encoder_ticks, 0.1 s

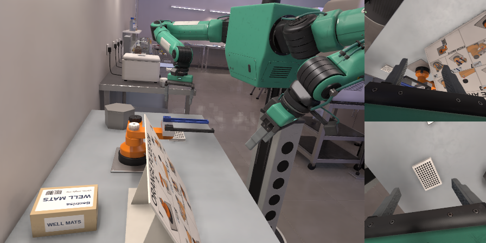R joints 85 42 -109 137 -109 78 33, 355 -142 202, 0 1 -100, 90 -43 0, 104. L joints 52 116 -80 130 118 -44 -65, 315 457 265, 23 -44 -87, 88 48 -1, 70. Torso joints 768. Base. Camera 704 977 515, -30 -89 -34, -95 29 9
3014,2527,812,3602,806,2931,2418,104,2643,3366,1138,3524,3386,1550,1313,70,768,0,0,2048

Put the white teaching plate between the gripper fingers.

2992,2581,766,3618,743,2907,2308,106,2643,3366,1139,3523,3387,1549,1313,70,768,0,0,2048
